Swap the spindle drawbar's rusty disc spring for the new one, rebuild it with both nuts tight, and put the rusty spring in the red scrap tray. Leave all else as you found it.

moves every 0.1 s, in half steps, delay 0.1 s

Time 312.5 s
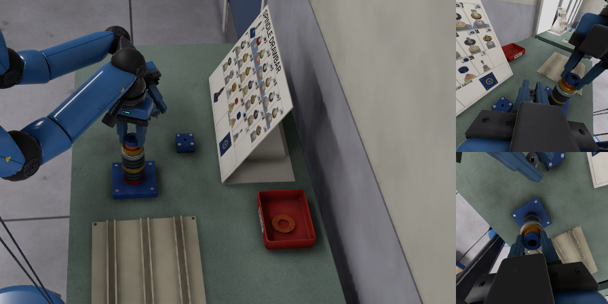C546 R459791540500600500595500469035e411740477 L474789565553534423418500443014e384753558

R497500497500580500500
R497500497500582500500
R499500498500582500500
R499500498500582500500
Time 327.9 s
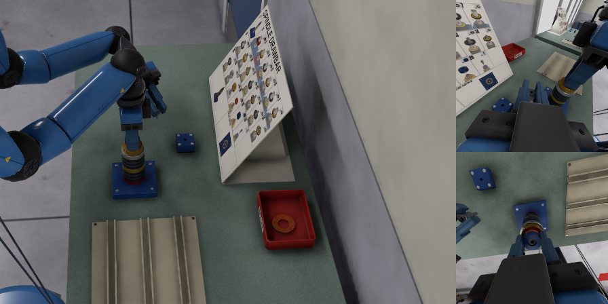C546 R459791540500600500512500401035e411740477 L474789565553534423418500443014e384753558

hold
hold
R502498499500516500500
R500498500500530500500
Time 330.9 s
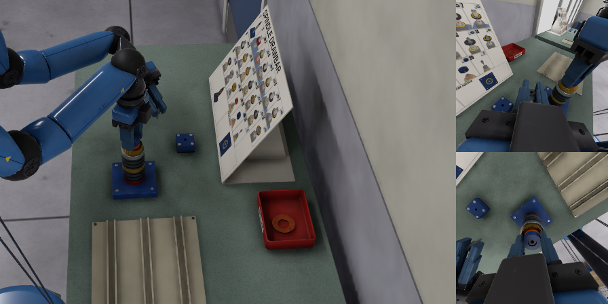C546 R459791541500600500463500407035e411740477 L474789565553534423418500443014e384753558

R500500497
hold
R500500497500502500517
hold
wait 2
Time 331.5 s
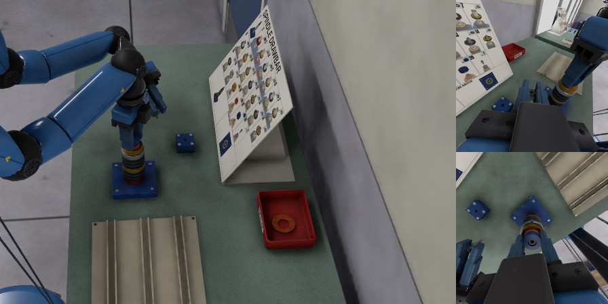C546 R459791541500600500462500408035e411740477 L474789565553534423418500443014e384753558

R499498498500502500500
R500498500
hold
hold
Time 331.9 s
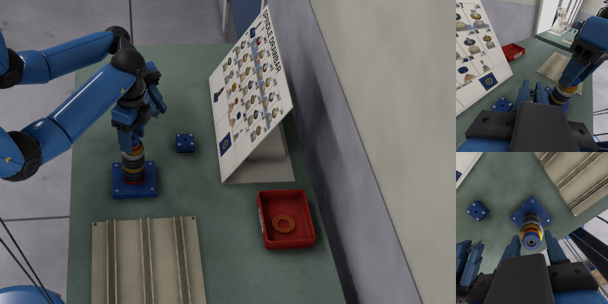C546 R459791540500600500461500408052e411740477 L474789565553534423418500443014e384753558

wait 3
R500500500
hold
hold
R498472501500494500500
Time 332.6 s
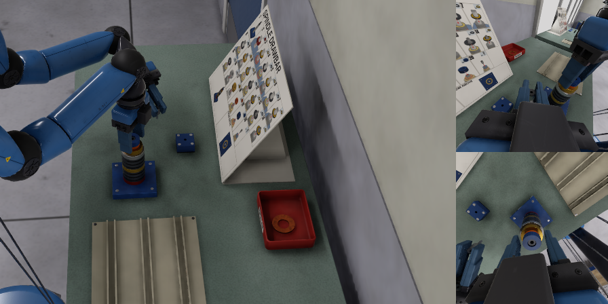C546 R459792540500600500461500408052e411740477 L474789565553534423418500443014e384753558

R498450501500488500500
R505456496500482500500
R510474484500478500500
R522486465500474500500
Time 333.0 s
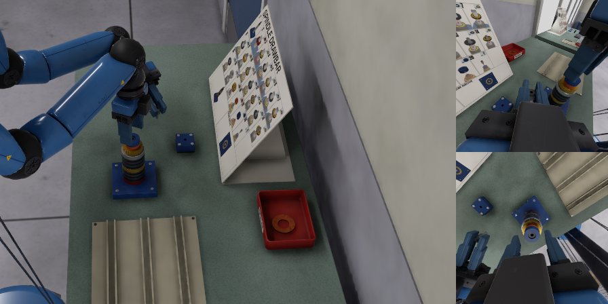C546 R459784540500600500469500405052e412739478 L474789565553534422418500443014e384753558

R532492445500470500500
R538494437500468500500
R535496437500466500500
R534496441500464500500
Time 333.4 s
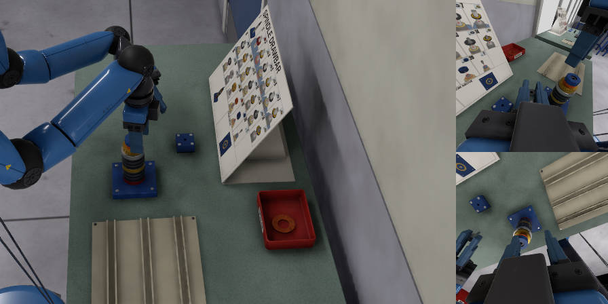C546 R465782530500600501490501400052e413742472 L474789565553534422418500443014e384753558

R532498445500462500500
R529500448499464498500
R527502449497466500500
R526502451498466501500
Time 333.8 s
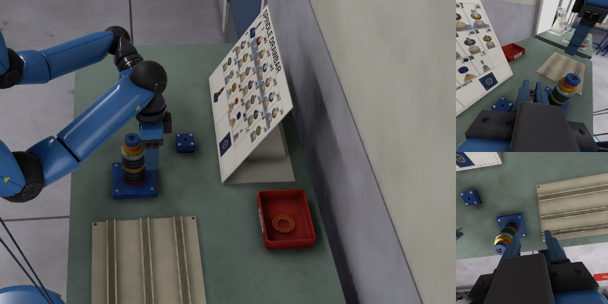C546 R472781517500600501518501402052e414744466 L474789565553534423418500443014e384753558

R523502453500468500500
R520502459500472500500
R519502464499476498500
R518502469499478498500
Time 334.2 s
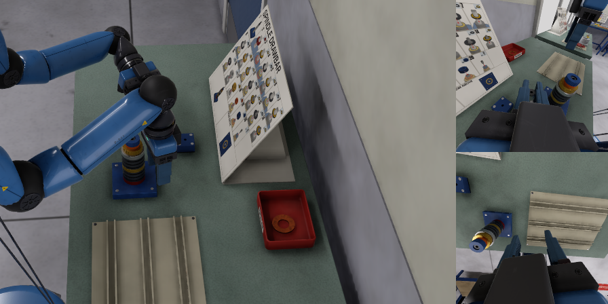C546 R478782507500600501542501409052e416745462 L474789565553534423418500443014e384753558

R516502473500480500500
R510502484500488500500
R503500495
hold
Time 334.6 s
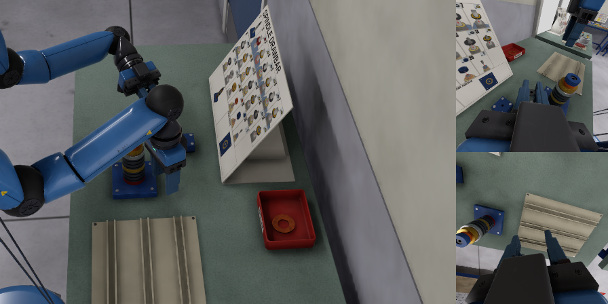C546 R481782501500600501554501416052e416745459 L474789565553534423418500443014e384753558

hold
hold
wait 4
L494486490
L486474478
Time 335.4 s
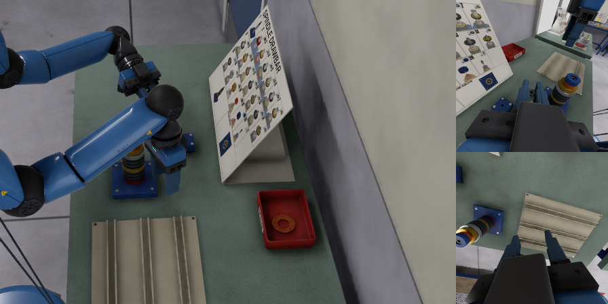C546 R481782501500600500554500416052e416745459 L474789565553534423418500443014e384753558

L481468466500502500500
L480466462
L479468458
L478472453
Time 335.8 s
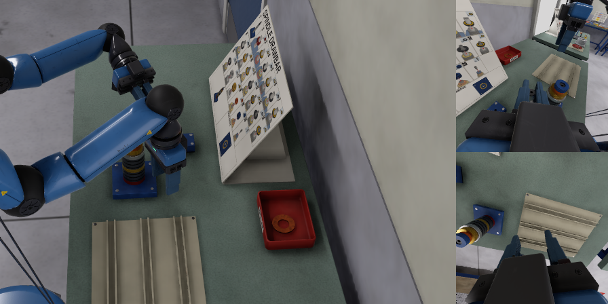C546 R481782501500600500554500416052e416745459 L471782558553535422417500444014e378755553

L476480449500502500500
L478486448500504500500
L479492449
L481494451499502498500
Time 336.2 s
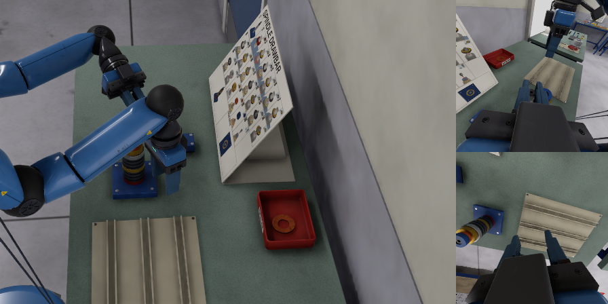C546 R481782501500600500554500416052e416745459 L466777547552535422417500445014e371756546

L483498456499502498500
L485500465
L490502480
L496504493
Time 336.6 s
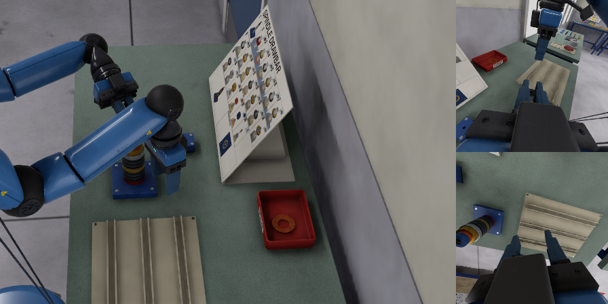C546 R481782501500600500554500416052e416745459 L462777538551534421416500446014e364756542

L500504500
hold
hold
hold
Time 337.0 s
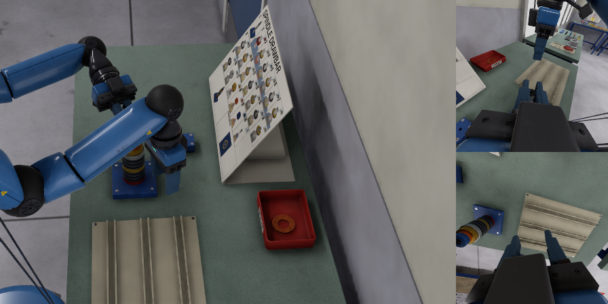C546 R481782501500600500554500416052e416745459 L461778537551534421416500446014e364756541

hold
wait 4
L500504500
L499506498
L499506498
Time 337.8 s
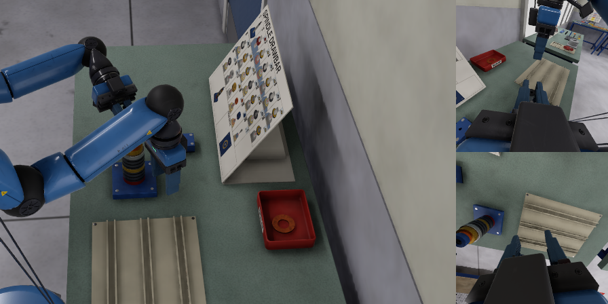C546 R481782501500600500554500416052e416745459 L461778537551534421416500446014e364756541

L500508500
L500506500
L500504500
L500504500
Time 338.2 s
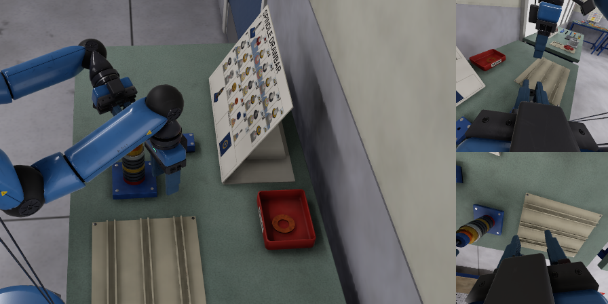C546 R481782501500600500554500416052e416745459 L461780537551534421416500446014e364756541

L502504499
hold
L500504500
hold
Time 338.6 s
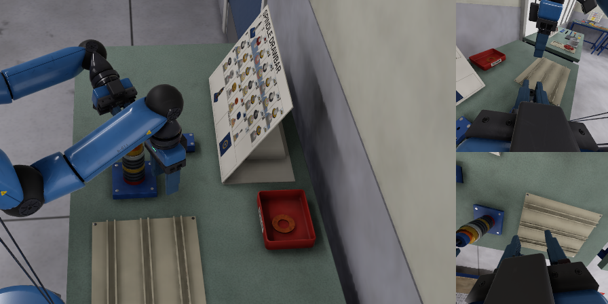C546 R481782501500600500554500416052e416745459 L461780537551534421416500446014e364756541

L500504500
hold
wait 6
L502504499
hold
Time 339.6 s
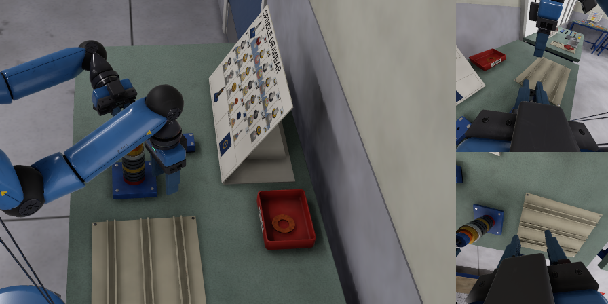C546 R481782501500600500554500416052e416745459 L461781537551534421416500446014e364756541

L500504500
L500504500
L500506500
hold
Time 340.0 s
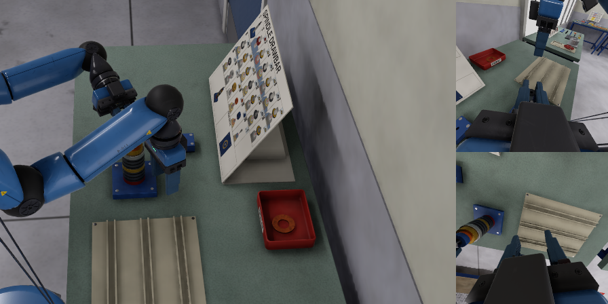C546 R481782501500600500554500416052e416745459 L461782537551534421416500446014e364756541

hold
L500502500
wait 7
L500504500
L500506500
L499506498
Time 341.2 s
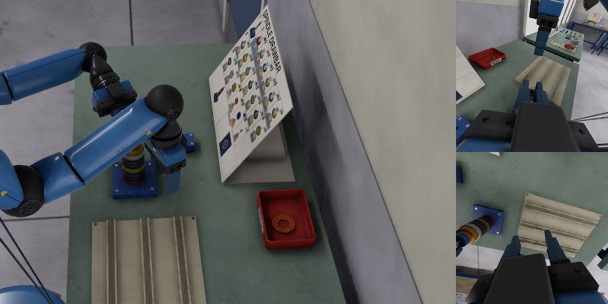C546 R481782501500600500554500416052e416745459 L461782537551534421416500446014e364756541

L500508497
L499510498
hold
L500510500
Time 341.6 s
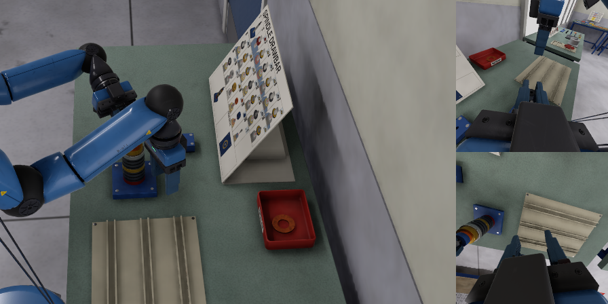C546 R481782501500600500554500416052e416745459 L461783537551534421416501446014e364756541

hold
L500508500
hold
hold
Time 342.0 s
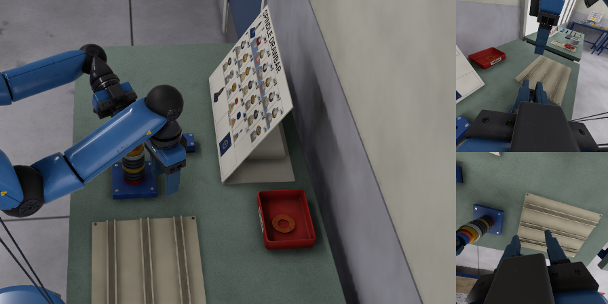C546 R481782501500600500554500416052e416745459 L461784537551534421416501446014e364756541

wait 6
L500502500
L500502500501500502533
hold
L500500500
hold
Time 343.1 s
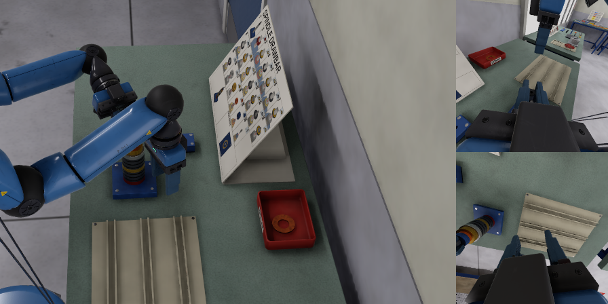C546 R481782501500600500554500416052e416745459 L461784537551534421416500446014e364756541

hold
L500500500
hold
hold
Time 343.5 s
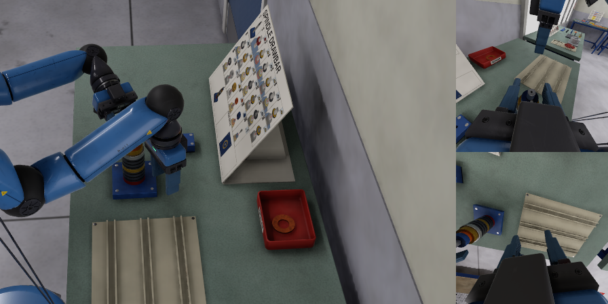C546 R481782501500600500554500416052e416745459 L461784537551534421416500446047e364756541

L498498501
L492496509
L486492520
L478486535
L468484549
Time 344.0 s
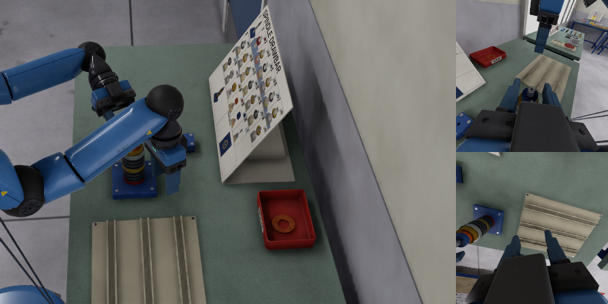C546 R481782501500600500554500416052e416745459 L460783539551534421416500446047e364756541

L461484558
L458486561
L464492553
L470496542
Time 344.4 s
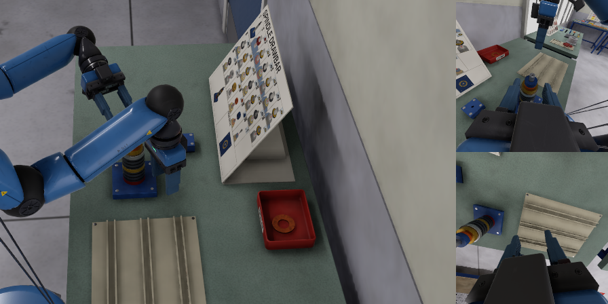C546 R481782501500600500554500416052e416745459 L452780552551534421416500446047e365756542

L480498528
L487498519
hold
L498500501
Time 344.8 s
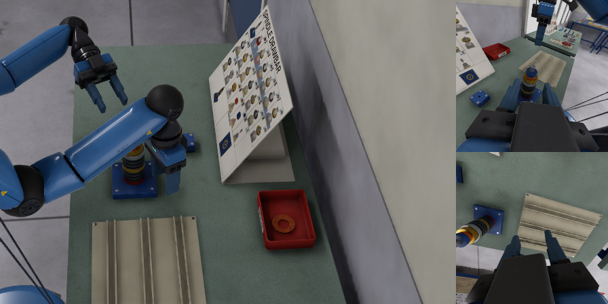C546 R481782501500600500554500416052e416745459 L447779559551534421416500446047e366756543

hold
hold
hold
hold
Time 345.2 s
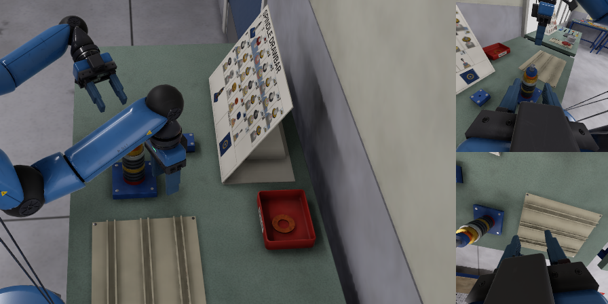C546 R481782501500600500554500416052e416745459 L447779559551534421416500446047e366756543

hold
hold
hold
hold
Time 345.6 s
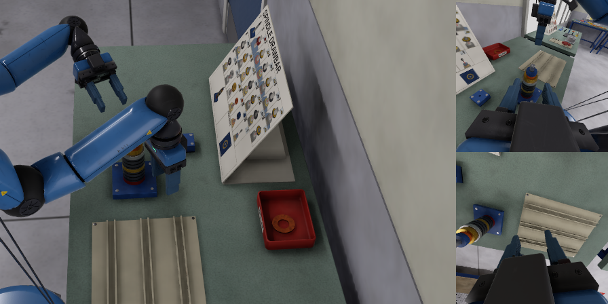C546 R481782501500600500554500416052e416745459 L447779559551534421416500446047e366756543

done
